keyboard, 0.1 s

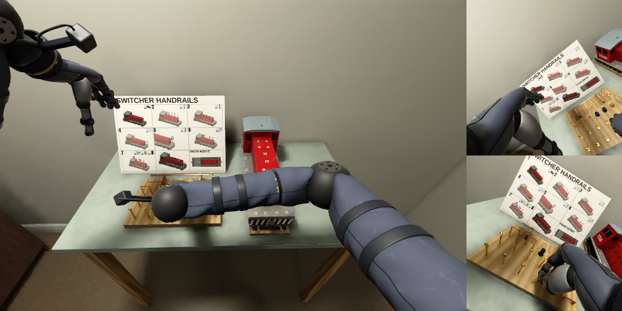R -173 503 346, -18 98 6, -2 -7 100, 0, tips 14 41 123, 17 49 125, 7 44 68, -10 40 61, -21 39 55. L -298 224 398, 0 100 0, 2 0 -100, 96, tips 15 12 123, 21 -106 124, 4 -106 125, -13 -107 122, -28 -104 102. Base. Camera 1377, 0 65 76, 100 0 0

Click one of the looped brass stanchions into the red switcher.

R> e1 middle 0 0 -1 ring 0 0 -2 little 0 1 -1
